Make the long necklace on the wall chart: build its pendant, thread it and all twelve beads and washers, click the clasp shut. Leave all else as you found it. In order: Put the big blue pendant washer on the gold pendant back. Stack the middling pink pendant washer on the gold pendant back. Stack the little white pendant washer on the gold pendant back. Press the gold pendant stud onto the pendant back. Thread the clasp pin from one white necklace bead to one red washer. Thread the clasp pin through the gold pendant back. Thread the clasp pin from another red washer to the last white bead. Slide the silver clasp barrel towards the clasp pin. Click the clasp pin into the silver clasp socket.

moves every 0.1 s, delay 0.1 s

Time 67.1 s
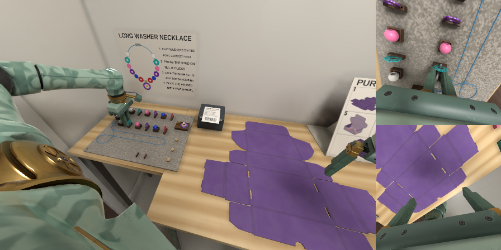C542 R592571285500600499579500438110e620521219 L428609381496600500477499403014e394528323 E538542

L499500500501500501500
L494500501502500505500
L488500502502500510500
L491500501502500508500
hold
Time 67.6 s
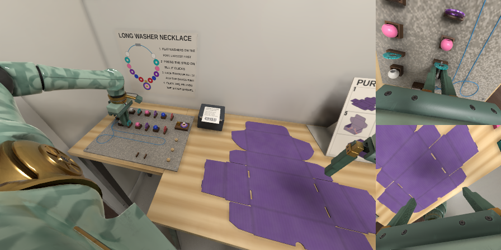C542 R592571285500600499579500438110e620521219 L425609381489599502477499403014e394529323 E538542

hold
hold
L500500500500500500487
hold
hold
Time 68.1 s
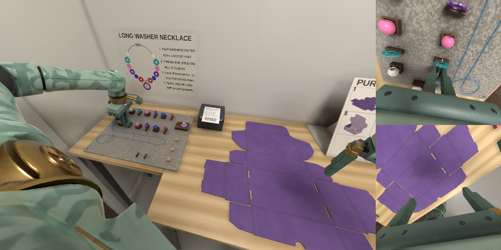C542 R592571285500600499579500438110e620521219 L424609381486599503477500403005e394529323 E538542

hold
L500499499499500498500
L500498499499500496500
L504497499499500496500
L510498497
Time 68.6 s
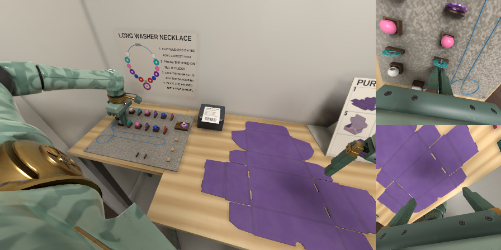C542 R592571285500600499579500438110e620521219 L425608381490600502477500403004e394528323 E538542

L511500497
L506501498500500499500
L502501499500500499518
hold
hold
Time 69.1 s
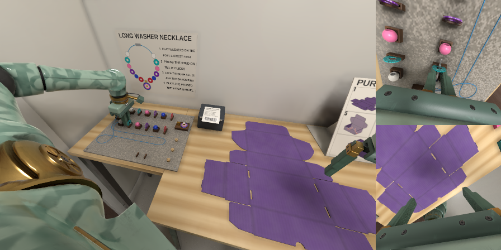C542 R592571285500600499579500438110e620521219 L428609380491600502477500403023e394529323 E538542

hold
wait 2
L492500502500500500491
L486500503
L488500502
hold
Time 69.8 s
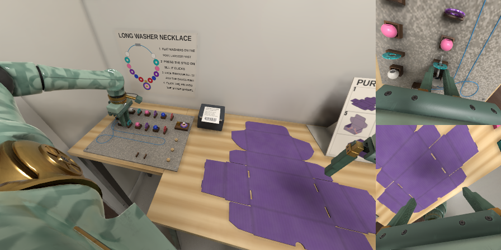C542 R592571285500600499579500438110e620521219 L425609381491600501477499403022e394528323 E538542

hold
hold
L500499500500500500487
hold
hold
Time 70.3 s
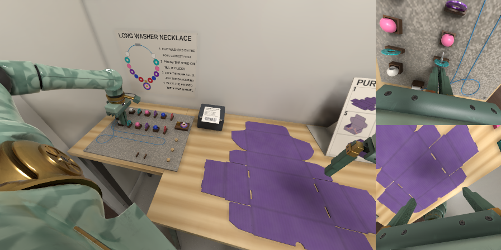C542 R592571285500600499579500438110e620521219 L424609381491600502477500403004e394528322 E538542

hold
L504499499500500501500
L512497497500500502500
L513497496501500502500
L507499498
